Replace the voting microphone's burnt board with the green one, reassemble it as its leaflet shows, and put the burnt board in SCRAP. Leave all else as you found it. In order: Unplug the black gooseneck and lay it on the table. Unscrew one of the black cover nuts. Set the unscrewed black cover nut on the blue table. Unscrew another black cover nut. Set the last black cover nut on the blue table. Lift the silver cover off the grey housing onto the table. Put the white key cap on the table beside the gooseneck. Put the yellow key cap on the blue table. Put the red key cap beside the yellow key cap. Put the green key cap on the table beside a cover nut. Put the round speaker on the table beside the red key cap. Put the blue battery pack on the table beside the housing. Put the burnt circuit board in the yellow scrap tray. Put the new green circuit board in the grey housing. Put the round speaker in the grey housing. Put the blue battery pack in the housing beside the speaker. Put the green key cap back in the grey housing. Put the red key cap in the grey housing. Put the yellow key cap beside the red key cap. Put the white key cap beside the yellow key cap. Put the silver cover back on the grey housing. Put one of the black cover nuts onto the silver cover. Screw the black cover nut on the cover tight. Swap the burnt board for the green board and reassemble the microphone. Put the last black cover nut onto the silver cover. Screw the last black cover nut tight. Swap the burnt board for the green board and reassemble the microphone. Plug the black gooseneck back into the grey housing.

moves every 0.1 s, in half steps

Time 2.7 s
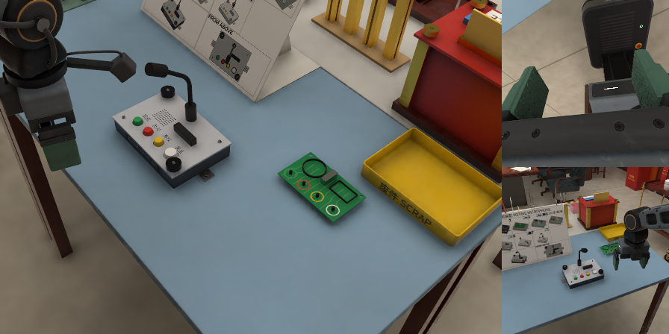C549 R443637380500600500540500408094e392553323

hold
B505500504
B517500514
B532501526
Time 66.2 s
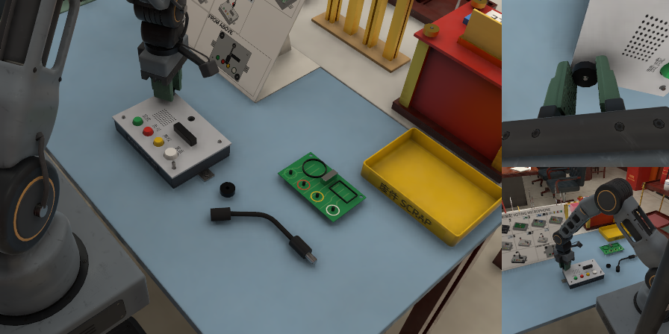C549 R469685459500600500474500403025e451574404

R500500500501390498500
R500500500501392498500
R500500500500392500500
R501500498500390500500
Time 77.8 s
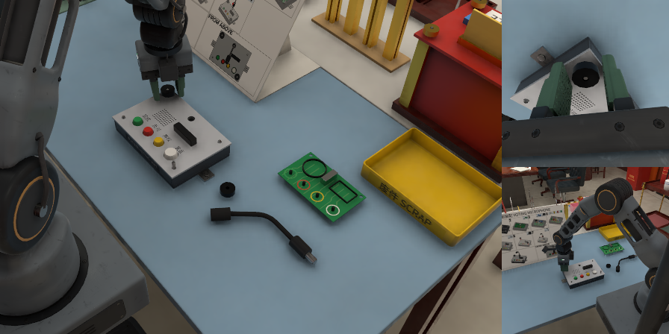C549 R469685459500600500598500518036e451574404

R500500500499610502500
R500500500500608500500
R502500501500608500500
R500500500500608500500
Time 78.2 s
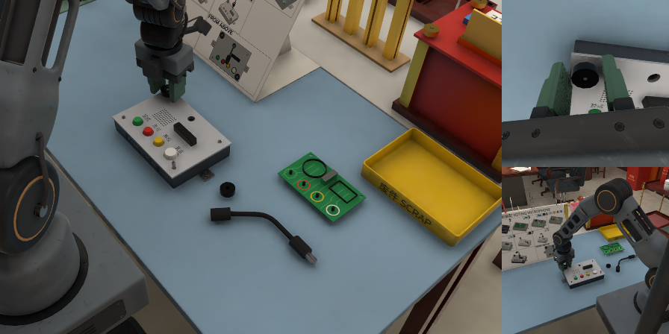C549 R469685459500600500580500440036e451574404

R500500500499610502500
R500500500499610502500
R500500500500608500500
R500500500500608500500
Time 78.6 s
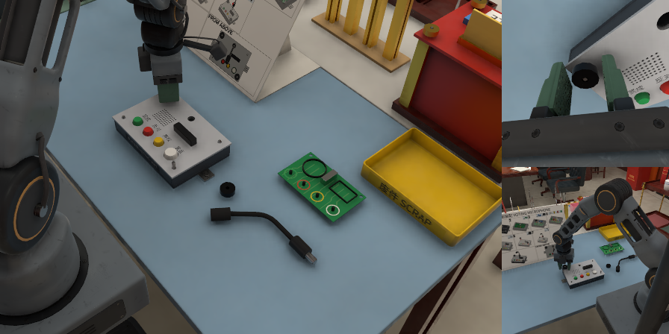C549 R469685459500600500509500400036e451575404

R500498500500610500500
R500498500500610500500
R500500500500608500500
R500500500500608500500
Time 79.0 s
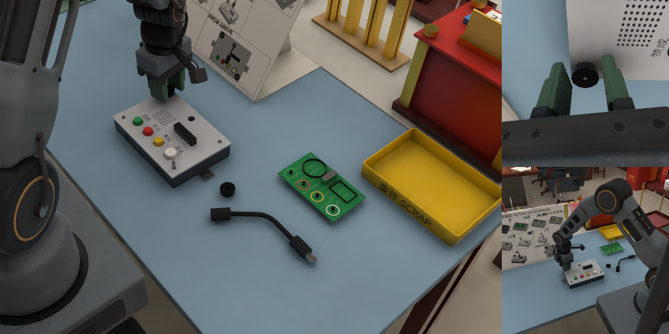C549 R469685459500600500432500426036e451574404

R500500500500608500500
R500500500502602501500
R500500500502562501500
R501500498500522500500
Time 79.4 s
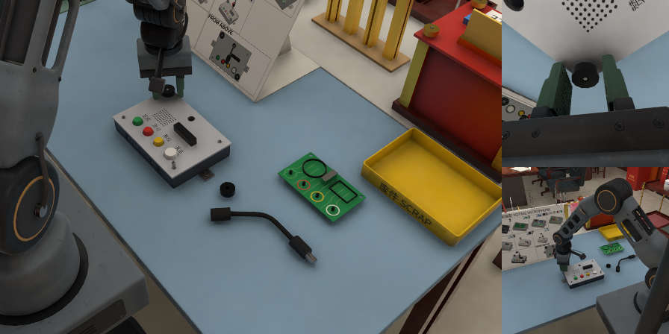C549 R469685459500600501401500486036e451574404

hold
R500500500500500500464
hold
hold
